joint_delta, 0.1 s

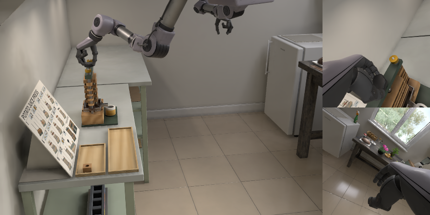R joints 44 13 47 -25 -109 112, 539 -490 330, 0 0 -100, -60 -80 0, 39, tips 14 20 124, 23 74 125, 5 73 126, -11 40 66, -27 38 59. L joints 17 15 87 -4 -72 31, 564 426 294, 0 0 -100, -85 -53 0, 37, tips 16 -20 124, 23 -73 126, 5 -71 125, -12 -43 56, -28 -40 51. Torso joints 710. Base. Camera -1038 1211 757, 74 -56 -37, -61 -79 -2

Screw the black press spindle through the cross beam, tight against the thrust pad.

R500500500500500500501t500500500i500500500m500500500r500500500l500500500 L507490490470491534485t500476494i499512498m500509497r500501500l500500501 B500500500
